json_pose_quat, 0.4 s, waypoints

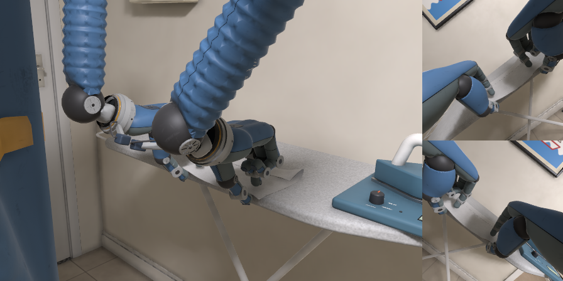R 691 93 899, 46 0 -89, 88 15 45, 12, tips 26 48 198, 29 102 200, 11 69 120, -18 65 107. L 691 283 897, 45 0 -89, -88 13 -45, 11, tips 26 -49 198, 28 -103 200, 11 -70 119, -18 -65 107. Camera 31 -410 1246, 70 66 -29, 69 -73 1
{"right": {"position": [0.691, 0.093, 0.899], "rotation": [0.178, 0.634, 0.737, 0.153], "gripper": 0.012, "thumb": [0.026, 0.048, 0.198], "index": [0.029, 0.102, 0.200], "middle": [0.011, 0.069, 0.120], "ring": [-0.018, 0.065, 0.107]}, "left": {"position": [0.691, 0.283, 0.897], "rotation": [0.175, -0.641, 0.732, -0.152], "gripper": 0.011, "thumb": [0.026, -0.049, 0.198], "index": [0.028, -0.103, 0.200], "middle": [0.011, -0.070, 0.119], "ring": [-0.018, -0.065, 0.107]}}

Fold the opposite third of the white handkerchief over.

{"right": {"position": [0.693, 0.091, 0.904], "gripper": 0.001, "thumb": [0.027, 0.056, 0.198], "index": [0.030, 0.094, 0.200]}, "left": {"position": [0.693, 0.284, 0.902], "gripper": 0.000, "thumb": [0.027, -0.057, 0.198], "index": [0.029, -0.095, 0.200]}}
